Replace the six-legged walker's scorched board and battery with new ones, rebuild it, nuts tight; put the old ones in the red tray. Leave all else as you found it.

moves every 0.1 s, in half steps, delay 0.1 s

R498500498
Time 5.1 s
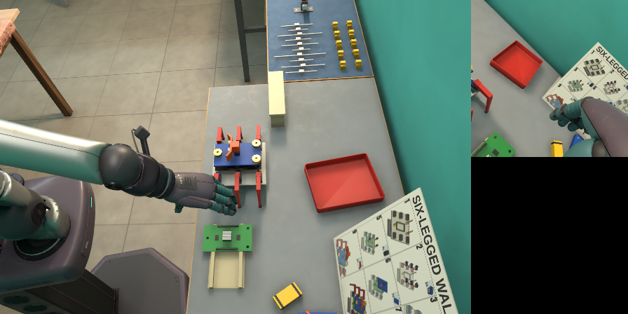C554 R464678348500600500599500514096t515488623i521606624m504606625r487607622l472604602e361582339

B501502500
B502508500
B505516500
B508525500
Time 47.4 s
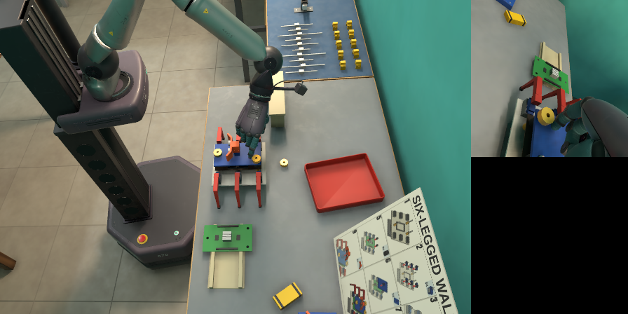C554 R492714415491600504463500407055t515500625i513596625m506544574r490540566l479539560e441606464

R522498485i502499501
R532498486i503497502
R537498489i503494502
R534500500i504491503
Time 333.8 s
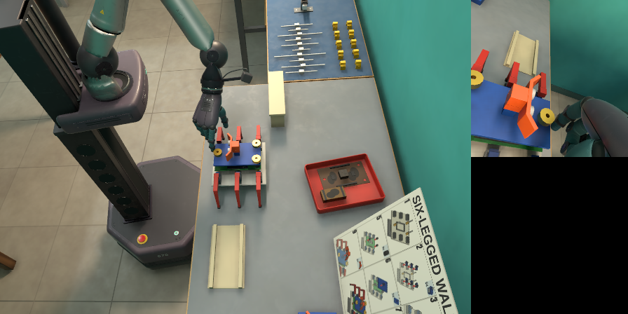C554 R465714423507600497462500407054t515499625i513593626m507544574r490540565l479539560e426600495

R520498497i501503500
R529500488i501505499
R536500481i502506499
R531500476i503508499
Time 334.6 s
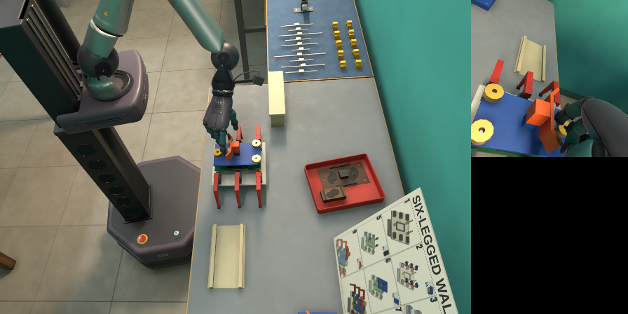C554 R472714419507600497462500407056t515499625i516597625m507544574r490540565l479539560e430602493

R483500492i499497500
R474500501
R467500508i499497500
R464500515i498497500
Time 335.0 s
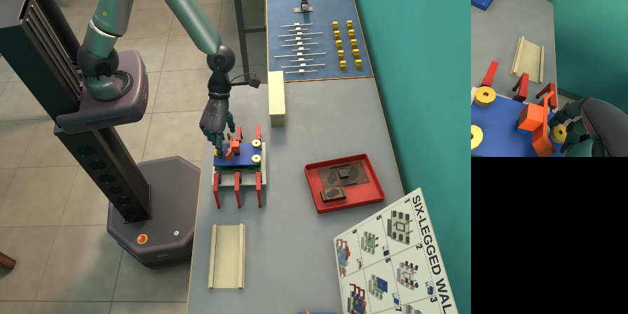C554 R470714418508600497463500407056t515499625i518597625m507544574r490540565l479539560e430602493

R464500521i497495501
R477498525i497491502
R491498523i497489502
R498500516i498489502
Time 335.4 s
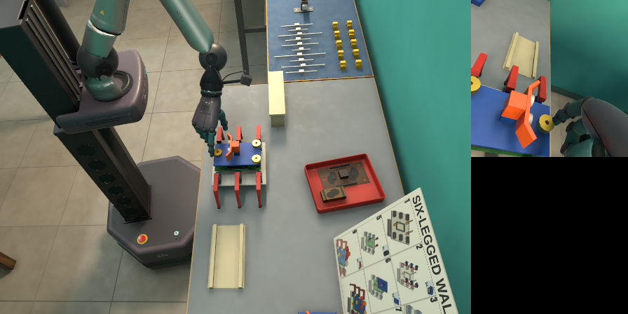C554 R465714421508600497463500407057t515499625i515599625m507544574r490540565l479539560e426600495

Ri499490501
hold
Ri501502500
Ri501505500
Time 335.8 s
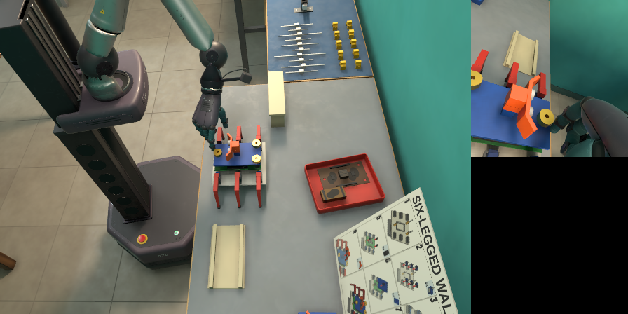C554 R465714423507600497462500407052t515499625i513588626m507544574r490540565l479539560e426600496

R500498500i501505500
R504500501i501503499
R507500505i501503499
R510500503
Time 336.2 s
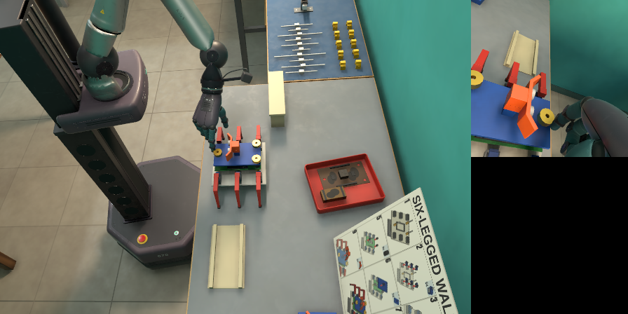C554 R465714423507600497462500407054t515499625i514593625m507544574r490540565l479539560e426600496

R512500502
R514500498i502500500e505500493
R516498496i503499501
R517498494i504498501
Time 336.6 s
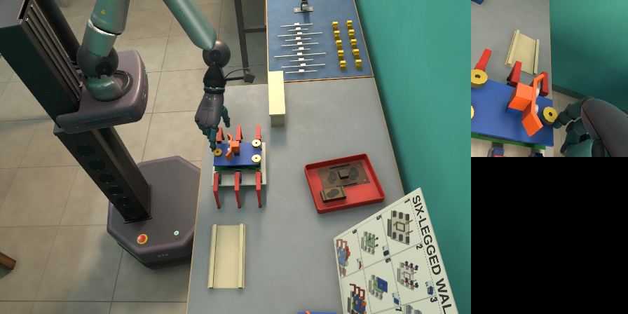C554 R466714424507600497461500408056t515499625i512597624m507544574r490540565l479539560e426601496

R519498491i506497502
R523498491i507497502
R527498488i508496502
R502500498500500500500
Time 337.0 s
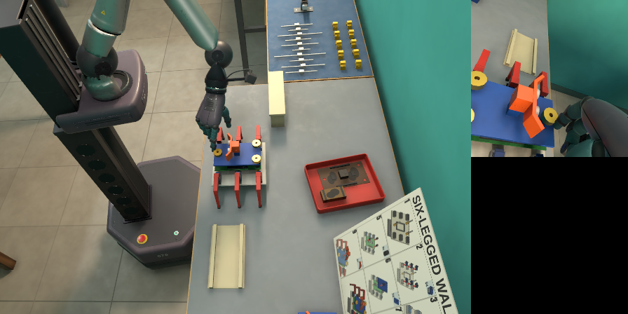C554 R467714424506600497459500409056t515499625i511596625m507544574r490540565l479539560e428601495

Ri509496501
R500502498i510496501
Ri508496501
Ri508496501
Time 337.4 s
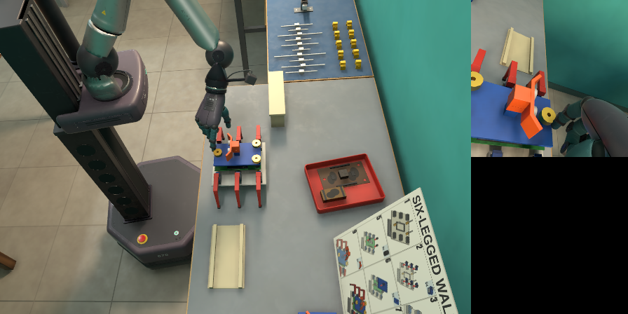C554 R466714423506600497457499410055t515499625i514595625m507544574r490540565l479539560e428601495

hold
hold
R510496497
R508488497
R508480497
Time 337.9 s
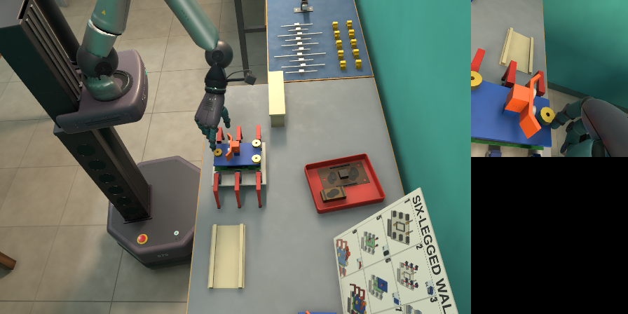C554 R466714424505600497457499410054t515499625i515594625m507544574r490540565l479539560e428601495

R508472497i506498501
R508476497i505501501
Ri504504500
Ri496503499
